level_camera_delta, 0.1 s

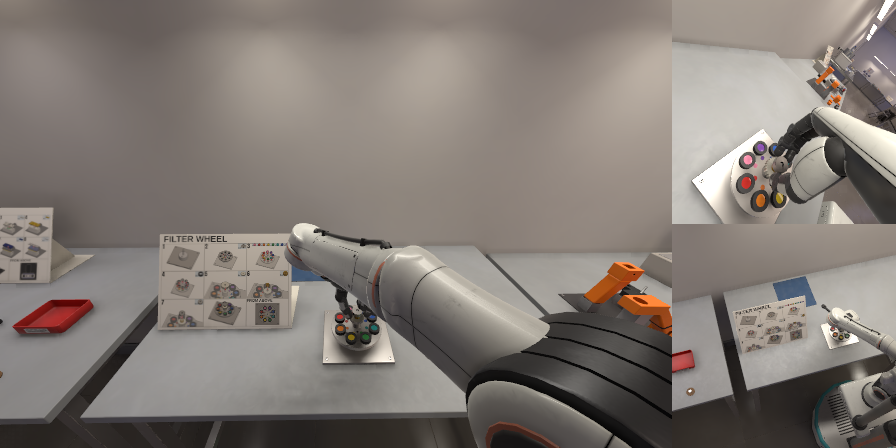R 64 520 453, 1 100 -2, 95 0 31, 29, tips 21 39 177, 34 89 178, 8 90 178, -14 61 80, -31 59 73. Base. Camera 629, 0 47 88, 100 0 0

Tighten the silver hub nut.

R500499500501451501506t500499500i499504500m500504500r500497509l501497508 B500500500
